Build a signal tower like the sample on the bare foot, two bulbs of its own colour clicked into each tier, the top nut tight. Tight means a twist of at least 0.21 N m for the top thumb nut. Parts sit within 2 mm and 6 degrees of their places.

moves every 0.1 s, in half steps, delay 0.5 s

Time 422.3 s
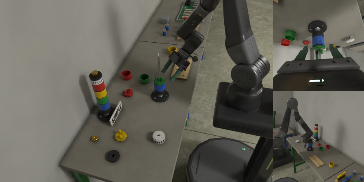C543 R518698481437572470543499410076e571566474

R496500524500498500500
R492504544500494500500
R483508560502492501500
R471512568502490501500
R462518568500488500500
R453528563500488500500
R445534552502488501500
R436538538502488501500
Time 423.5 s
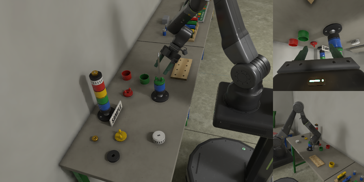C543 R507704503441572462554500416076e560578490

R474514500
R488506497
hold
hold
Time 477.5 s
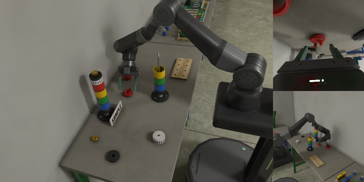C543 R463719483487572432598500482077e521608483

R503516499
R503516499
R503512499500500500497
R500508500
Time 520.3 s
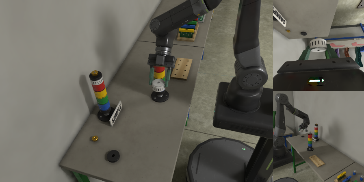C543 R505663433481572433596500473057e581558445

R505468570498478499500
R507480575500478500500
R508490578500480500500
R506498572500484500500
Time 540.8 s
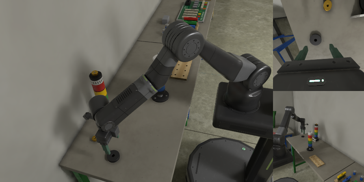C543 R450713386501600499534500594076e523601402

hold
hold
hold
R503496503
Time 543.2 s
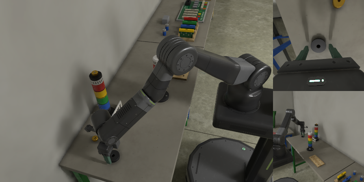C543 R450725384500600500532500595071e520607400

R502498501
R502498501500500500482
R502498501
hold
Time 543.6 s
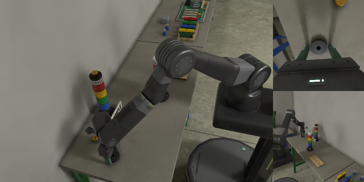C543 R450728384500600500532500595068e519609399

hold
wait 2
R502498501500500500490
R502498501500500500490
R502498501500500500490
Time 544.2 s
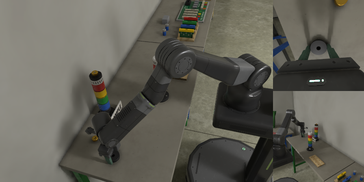C543 R450728384500600500532500595056e519609399

hold
hold
hold
hold
hold
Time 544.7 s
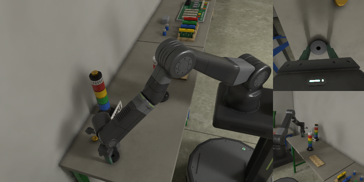C543 R449728384500600500532500595056e519609399

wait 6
R504486502
R506470502
R508450508
R510434513
R516422522
R522420534
R528424545
R533432554
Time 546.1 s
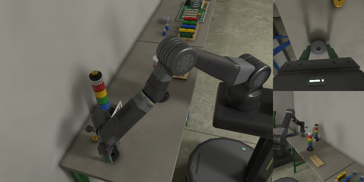C543 R450722385500600500532500595056e521605401

R538438558
R542442560
R544446560
R545450563500500500500
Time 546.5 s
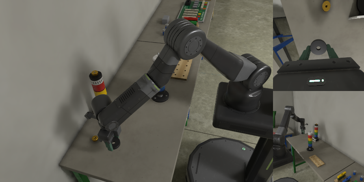C543 R454705392500600500532500595056e529592407

R543452567
R543452567
R544452565
R544452565
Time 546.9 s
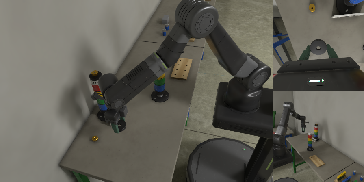C543 R463692405500600500532500595056e538580415

R543446567
R543442567
R540440563
R538440558
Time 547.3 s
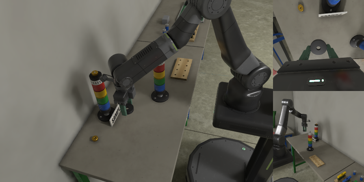C543 R472682419500600500532500595056e549571424

R539440556
R538440558
R539442561
R542448564
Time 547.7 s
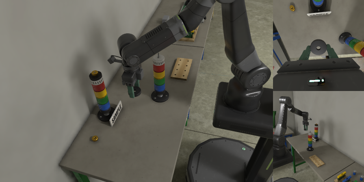C543 R481670433500600500532500595056e561564432

R545456567
R548468571
R549480574
R548490575
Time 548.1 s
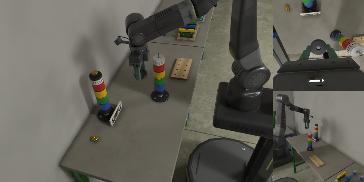C543 R490656448500600500532500595056e573560437

R543498571
R539502561
R527506542
R517512525
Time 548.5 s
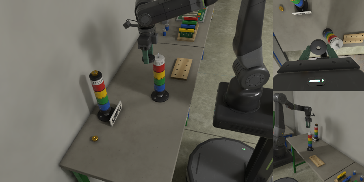C543 R499650462500600500532500595056e583557441

R510516511
R506518502
R502518501
R502518501
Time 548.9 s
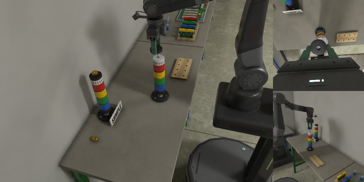C543 R508650475500600500532500595056e587557443

R500518500
R501516498
R501514498
R501512498
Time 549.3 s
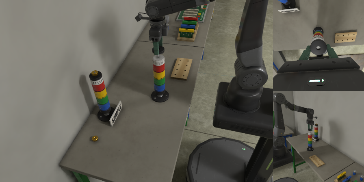C543 R509655477500600500532500595056e586557443

R503508499
R503504499
hold
hold
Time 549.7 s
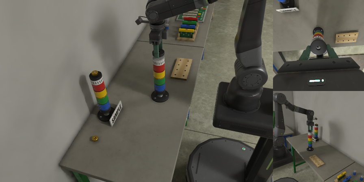C543 R509658477500600500532500595056e584557444

hold
hold
hold
R501500498
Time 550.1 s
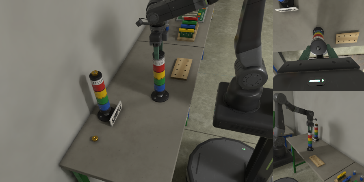C543 R509659476500600500532500595056e584557444

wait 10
R503502499
R503504499
R501506498
R501506498
R500506500
R502506501
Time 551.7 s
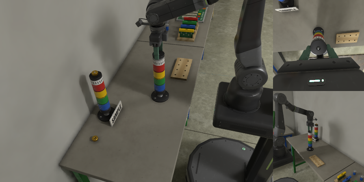C543 R509660476500600500532500595056e584557444

R503506499
R503506499
R502506501
R500504500
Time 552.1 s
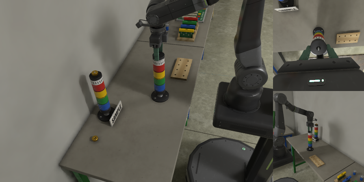C543 R509661476500600500532500595056e583557444

R500504500
R502506501
hold
hold
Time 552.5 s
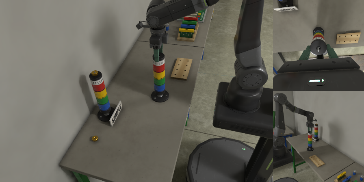C543 R509662476500600500532500595056e582557444

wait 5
R502504501498500499514
R502504501498500499516
R502502501
hold
R500502500
R500498500
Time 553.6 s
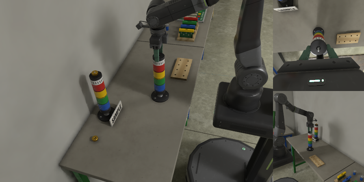C543 R509662476500600500532500595056e582557444

R500492500
R502486501
R503476499
R503466499
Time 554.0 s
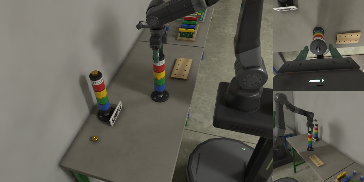C543 R509663476500600499532500595072e582558444

R501462498
R500464500
R502474501
R502482501
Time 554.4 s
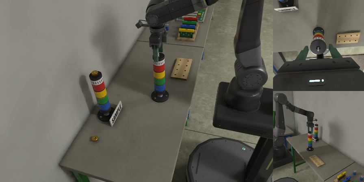C543 R509660476500600499532500595072e583557444

hold
hold
hold
hold
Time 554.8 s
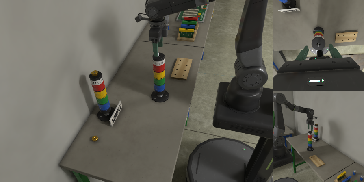C543 R509652476500600499532500595072e587557443

hold
hold
hold
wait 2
R496496489
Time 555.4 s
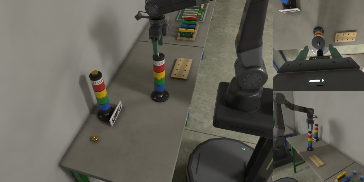C543 R509651476500600499532500595072e587557443

R488492477
R479490458
R468492443
R460496432
R455500428500500500503
R453508427
R453516427499500502494
R450524430
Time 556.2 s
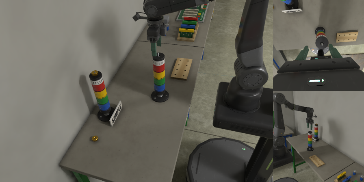C543 R505650470500600500532500595072e586557442

R447528436499500502488
R448532440
R449532443500500500492
R450536445
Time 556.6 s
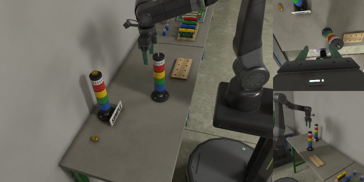C543 R495651454501600500532500595075e578558439

R448540449497500501497
R445542452
R442544453499500502497
R442544453
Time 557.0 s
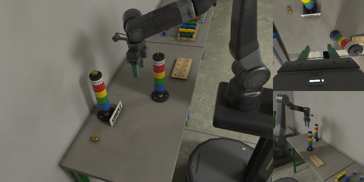C543 R483658439500600500532500595059e566562434

R440544457500500500497
R439546460
R439550465499500502496
R442554468
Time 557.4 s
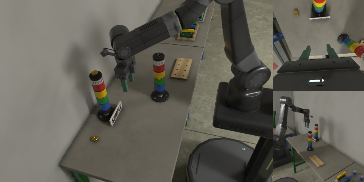C543 R470667428500600500533500595053e552569428

R443556471
R442556473
R445558476
R449562482
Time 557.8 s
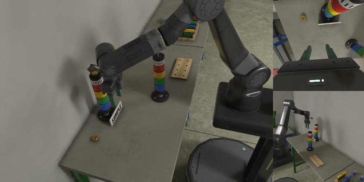C543 R456678418501600500533499595046e537580422

R451566487
R455570493
R461574498
R471572501
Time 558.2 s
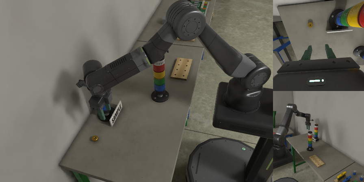C543 R442691412501600500533500595046e524593417

R478564501
R487546501
R493528501
R497510501
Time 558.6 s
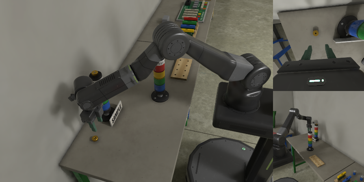C543 R430708409501600500533500595046e514608415

hold
R502498501
hold
hold
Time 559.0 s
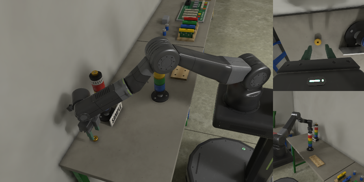C543 R427719409500600500533500595046e509617414

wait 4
R502500501500500500503
R501504503500500500497
R499508502
R499512502500500500495
R500516500
R500518500500500500492
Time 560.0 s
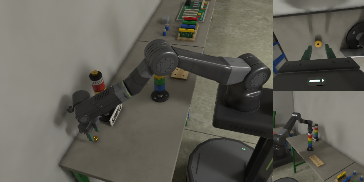C543 R426720409500600500533500595046e508618414

R500518500
R501514503
R501508503
R504506502
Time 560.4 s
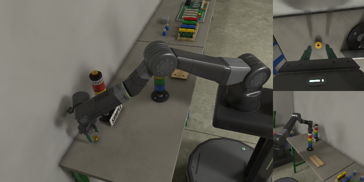C543 R426723409500600500533500595041e507621414

R503502499499500502503
hold
hold
R504498502500500500496
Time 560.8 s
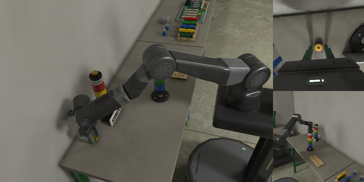C543 R425727409501600500533500595041e506623414

hold
hold
R501498503500500500505
R501498503500500500514
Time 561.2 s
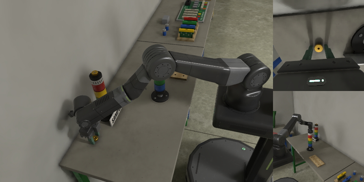C543 R425727409500600500533500595044e506623414

hold
hold
hold
R503498499500500500487
hold
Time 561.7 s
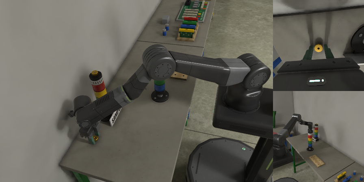C543 R425727409500600500533500595039e506623414

hold
hold
R503498503500500500483
hold
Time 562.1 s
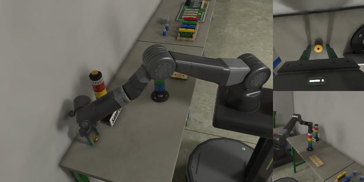C543 R425727409500600500533500595053e506623414

hold
hold
R502496501500500500490
R502496501500500500490
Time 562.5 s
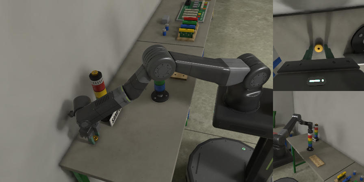C543 R425728409500600500533500595030e506623414

R502498501499500502490
hold
R502496501500500500500
hold
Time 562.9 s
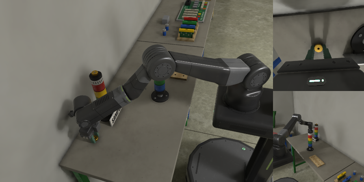C543 R425727409500600500533500595028e506623414

hold
R504498502
hold
hold
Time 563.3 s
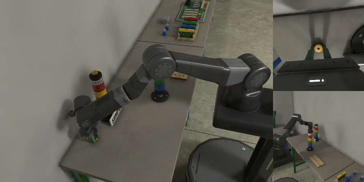C543 R425727409500600500533500595028e506623414

hold
hold
hold
R504496502
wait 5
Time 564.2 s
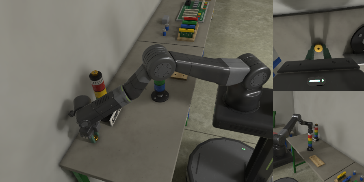C543 R426727409500600500533500595028e506623414

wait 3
R503486499
R503472497
R508450497500496500500
R515434500500492500500
R528424501500486500500
R540424502500478500500
R553428503500472500500
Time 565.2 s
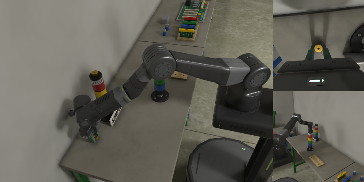C543 R426725409500600500533500595028e507621414

R560436507500470500500
R565440511500466500500
R566442513501464498500
R563442516501464498500
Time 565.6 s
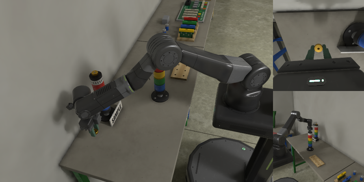C543 R431709409500600500522500598028e514608415

R557442518501464498500
R554446521500464500500
R551450524500464500500
R548452530500464500500
